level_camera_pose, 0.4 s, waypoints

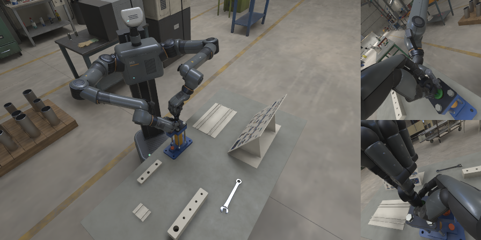R -69 826 819, 51 55 67, 72 15 -68, 8, tips 16 28 123, 25 61 124, 6 45 63, -14 43 56. L -65 751 822, -5 100 -2, 85 6 52, 11, tips 19 -27 124, 25 -65 125, 6 -44 68, -13 -42 60. Base. Camera 1839, -4 70 71, 100 6 0
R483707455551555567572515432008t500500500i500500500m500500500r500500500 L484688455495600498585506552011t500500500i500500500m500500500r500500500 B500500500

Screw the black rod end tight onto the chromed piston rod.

R483707455551554567572515433000t507539482i498466482 L483688456495600498591506541000t497496499i500504499m500500503r500501504
